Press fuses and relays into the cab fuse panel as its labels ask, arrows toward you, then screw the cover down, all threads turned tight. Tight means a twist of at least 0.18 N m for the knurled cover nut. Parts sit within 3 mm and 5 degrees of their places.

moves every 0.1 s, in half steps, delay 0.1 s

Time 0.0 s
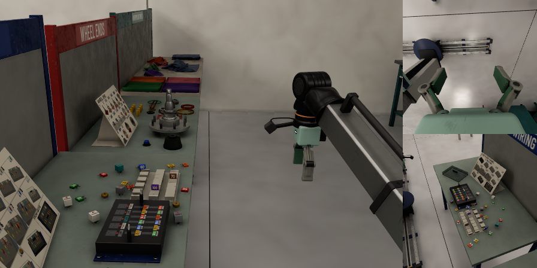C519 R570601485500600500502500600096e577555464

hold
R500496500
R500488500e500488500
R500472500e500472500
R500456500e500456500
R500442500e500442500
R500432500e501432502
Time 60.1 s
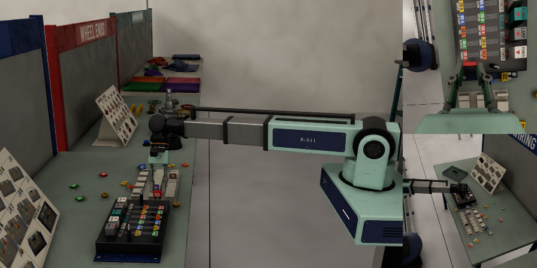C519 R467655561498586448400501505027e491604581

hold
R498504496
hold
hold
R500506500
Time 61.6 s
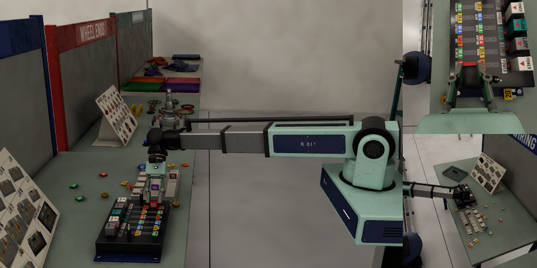C519 R465662557498576435400500502027e488615585

R499506498
R500498500
hold
hold
hold
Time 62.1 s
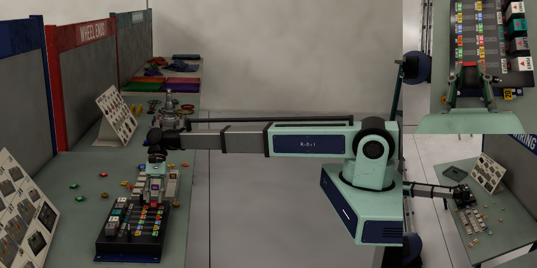C519 R465662557499577436400500502027e488615585

R500498500
hold
R500496500
hold
hold
R501496502498500501515
R501496502498500501510
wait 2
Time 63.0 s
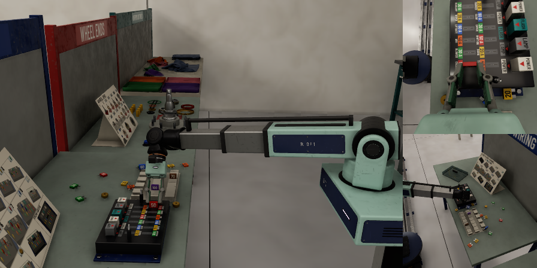C519 R465662557498577436400500502034e488614584

R500490500
R500472500
R501434502502500504500
R501394508505502511500
R505360522508504519500
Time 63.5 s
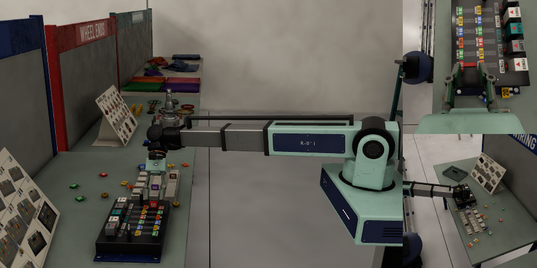C519 R465658558498577436400499502038e489611585

R508344542512508523500
R513344564510518520505
R518352588505536511500
R524368607495562498500
R528388622482590482500
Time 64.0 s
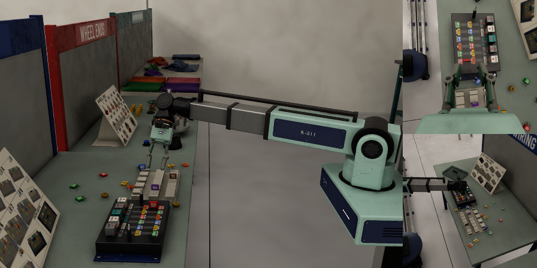C519 R466629566484579441401487510040e498585589

R529410629467610468500
R529430629455620460500
R527448623445624455500
R527464619438622454500
R525476613431620453500
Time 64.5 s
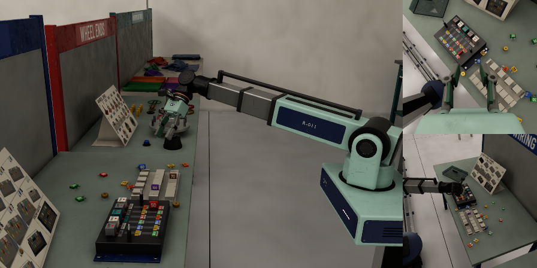C519 R472611590459574447432514572043e515572607

R524484611426618452500
R523492609420614453500
R524498607416612454500
R524506607412608454500
R525512604408606455500
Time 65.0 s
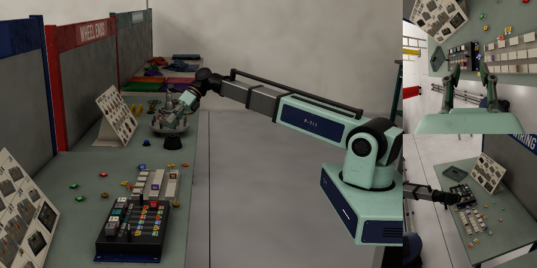C519 R476608612440565452510565576043e528574623

R523520605405602457500
R524526607401600458500
R525534609397598460500
R526544612396596463500
R527558614394592463500
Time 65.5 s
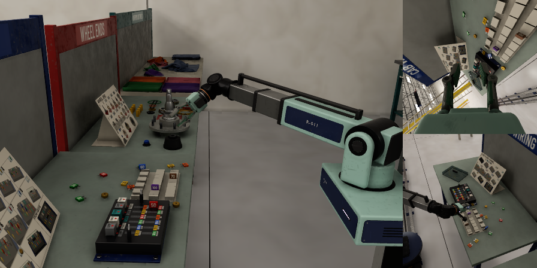C519 R481612633427556460562579497043e538581637

R530574620392588464500
R528594622398580468500
R529612618411568472500
R527630608430552477500
R523646594449534482500
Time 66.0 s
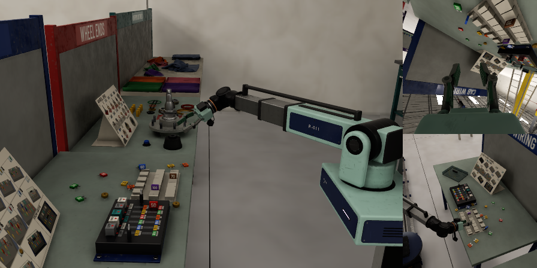C519 R486626657419549468551533420043e546598654

R520652574466520486500
R514654555478510488500
R510640535482506488500
R506618521487502490500
R504584509491502493500
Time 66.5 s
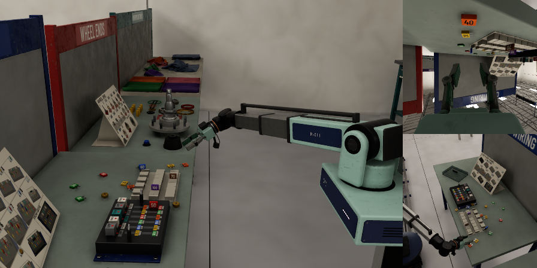C519 R490655671419549468539505408043e549623668

R503550503
hold
hold
hold
hold
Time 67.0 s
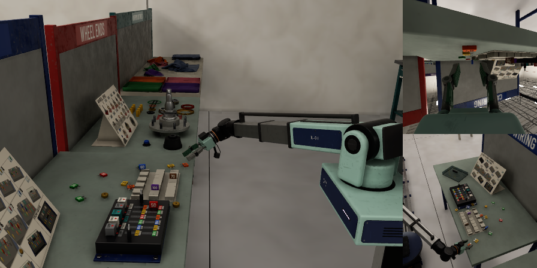C519 R490666672420550467538500407043e548632670

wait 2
R500512500500502500500
R500526500500504500500
R500538500500506500500
R500540500
R500534500
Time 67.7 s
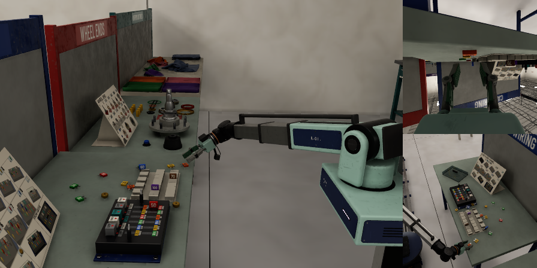C519 R490669672419550468536500407043e549635669

R500526500
hold
R500508500
hold
R500502500500500500473
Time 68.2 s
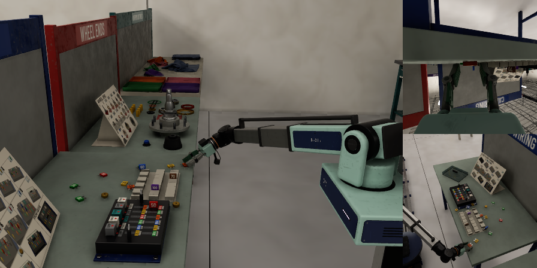C519 R490674672419550469535500406043e549639669

R500500500
hold
hold
hold
hold
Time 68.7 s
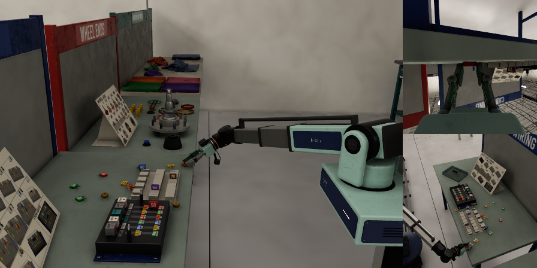C519 R490674672419550469535500406027e549639669

R500498500
R500490500
R500480500
R500462500
R500450500
R500458500
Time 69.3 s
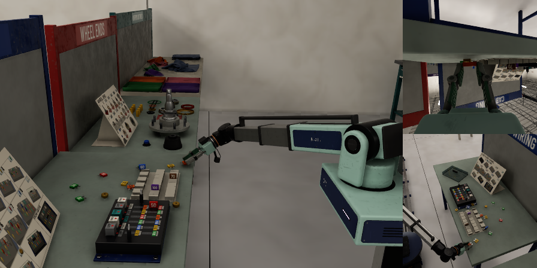C519 R490671672419550469535500406027e549637669

hold
R500490500
R500496500
hold
hold
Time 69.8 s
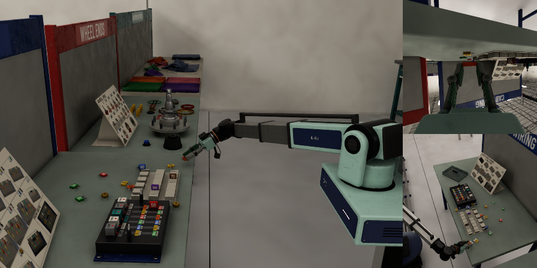C519 R490666672419550469535500406027e549632669

hold
hold
hold
R500502500
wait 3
R498462496505500502500
R496420491509498505500
R491374478514496507500
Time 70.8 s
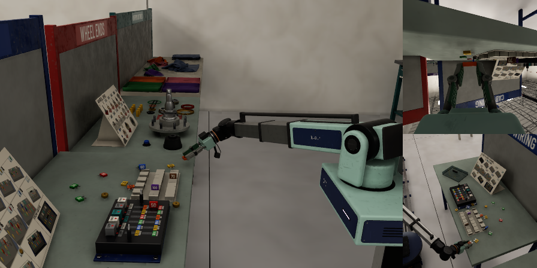C519 R490664672419550470535501407027e549631669

R487348464517494510500
R479340444524490512500
R473340424532482515500
R465352404551466518500
R459366389572448522500
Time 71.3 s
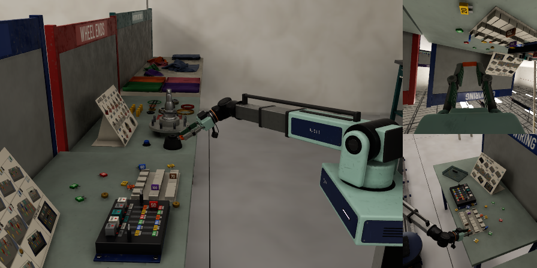C519 R487635663417549472541519411027e548608660

R457388379592430525500
R456408377605418529500
R459428378609410529500
R459442385610404531500
R463456388608400531500
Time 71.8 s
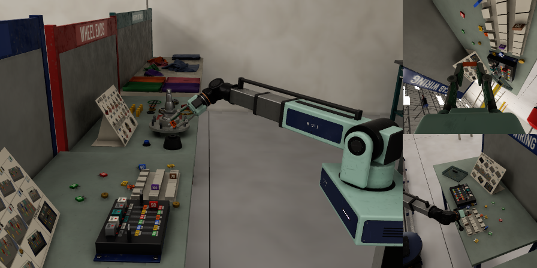C519 R479615640424555466565570469027e539586642

R462466390604398533500
R464476391601394535500
R462482392599392535500
R463490394595388537500
R463494394591384536500
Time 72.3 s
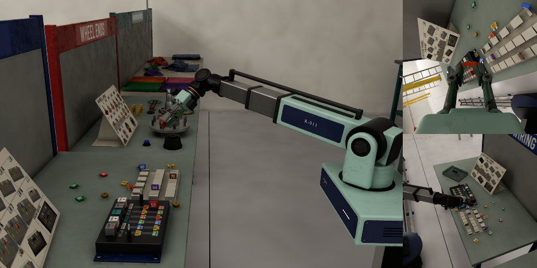C519 R471609618437567459535570562027e527575626

R465502393586382536500
R464508391582378536500
R464516390577376535500
R462526386571372536500
R460540380564368534500
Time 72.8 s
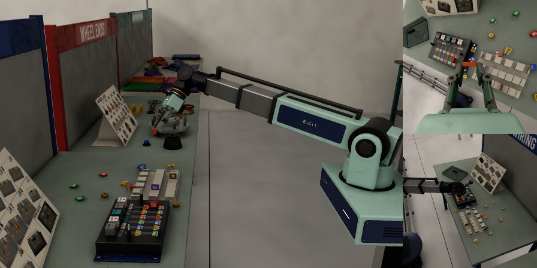C519 R464610597455578457455522587027e512570609

R457554375558366530500
R456576371546372527500
R456596371534384519500
R462620381517412506500
R466636395507442495500
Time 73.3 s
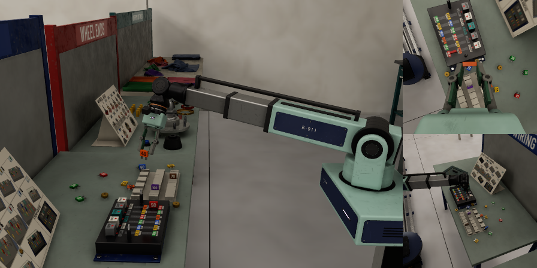C519 R456624572478587455403488523027e493575589

R476646419498466486500
R483644442494482481500
R490628465492492481500
R496604480494496485500
R498568490
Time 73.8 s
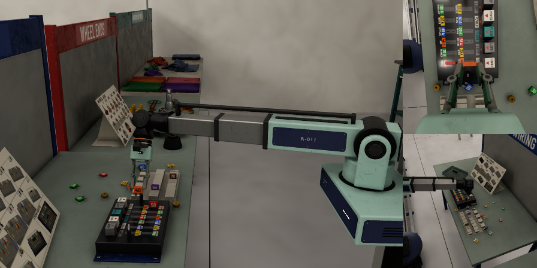C519 R451651558496587451400497502027e478598578

hold
hold
hold
hold
R500504500
R501510502
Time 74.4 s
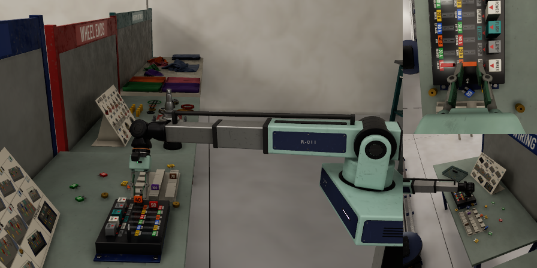C519 R451657557499587450400500502027e476606578

R501518502
R501522502
R500522500
R500522500
R502524499
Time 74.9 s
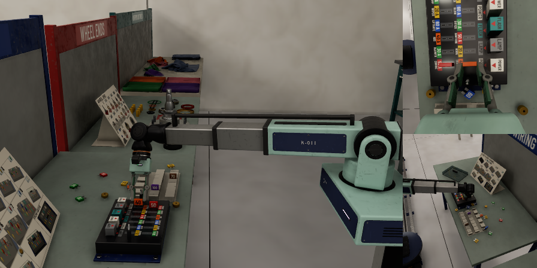C519 R451660557499586450400499502027e476608578

R502526499501500497500
hold
R501518497
hold
hold
R502506499
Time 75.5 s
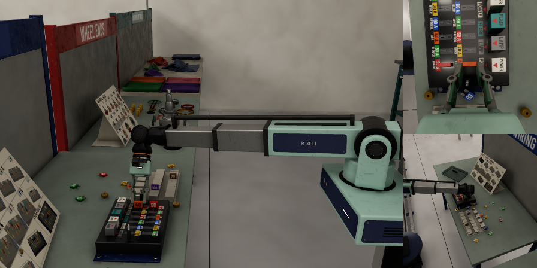C519 R451662558498586449400500502027e476610578

R502498499
hold
R502496499
hold
hold
R502498499500500500514
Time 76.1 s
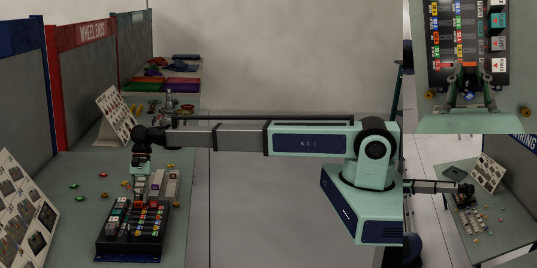C519 R451662557499587450400500502027e476610578

R502498499500500500510
hold
hold
hold
R498500501
R498488501
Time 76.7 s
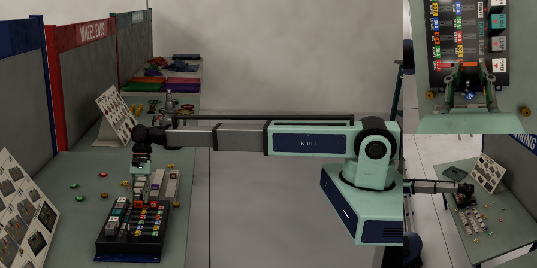C519 R452662557499587450400500502038e476610578

R498470501
R498436512499502503500
R496396528501508508500
R494376559500532504500
R490380593493566494500
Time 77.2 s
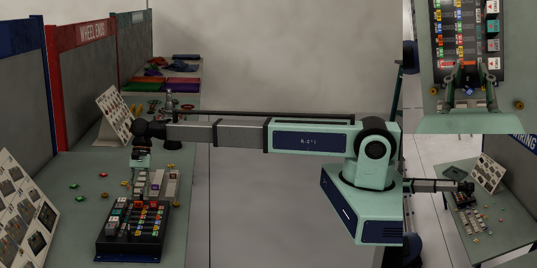C519 R451654559497587450400499503038e476603579

R488404619482598477505
R485434633470618465500
R485458633460628456500
R485476632454630450500
R488488628448630446500
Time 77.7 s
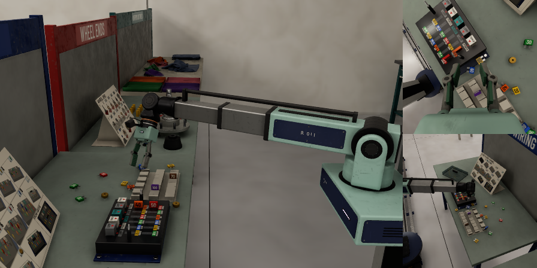C519 R449636580478583448421516559043e484589598

R487496626442628444500
R489504626437624441500
R488510624435620440500
R488516624430618440500
R487520622425614438500
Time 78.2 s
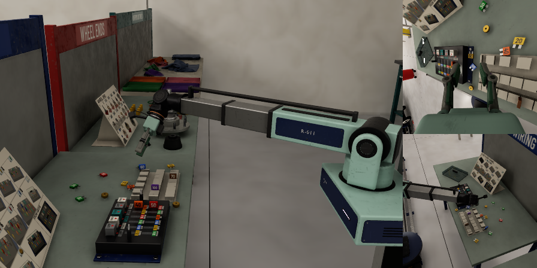C519 R446634605461573444503562579043e489592623

R488526624420612437500
R488530624419608438500
R489538626414606438500
R487542626411602437500
R487554631407600436500
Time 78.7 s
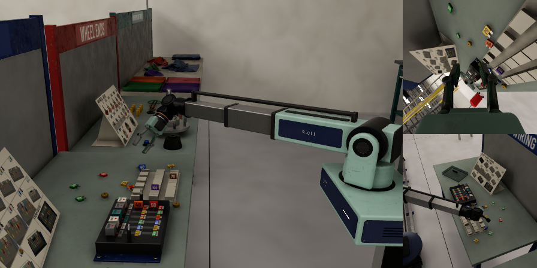C519 R444640629447562443571570510043e493602646

R488568635403596438500
R487582633409586442500
R490596623422568452500
R491600599444548464500
R495596567465528478500
